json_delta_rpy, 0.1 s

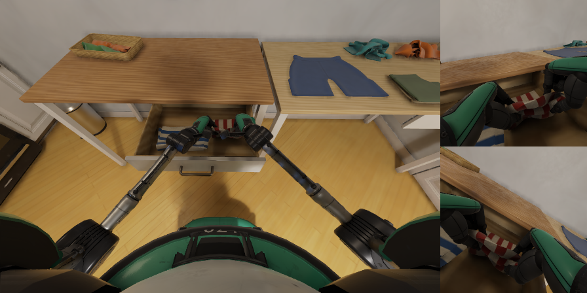R 526 -67 781, 29 19 -94, 96 1 29, 3, tips 16 25 124, 18 41 122, 6 45 63, -10 43 56, -22 42 51. L 531 17 771, 25 -56 -79, -96 -1 -29, 0, tips 15 -36 125, 17 -51 126, 6 -46 63, -10 -43 56, -22 -42 51. Base. Head 0 52. Camera 121 0 1295, 53 0 -85, 0 -100 0

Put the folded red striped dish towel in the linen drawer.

{"right": {"position": {"x": -4.8, "y": 0.0, "z": -5.4}, "rotation": {"roll": -0.2, "pitch": 1.1, "yaw": 0.0}, "grip": 0.00}, "left": {"position": {"x": -4.6, "y": -0.2, "z": -3.4}, "rotation": {"roll": 0.0, "pitch": 0.9, "yaw": 0.0}}}
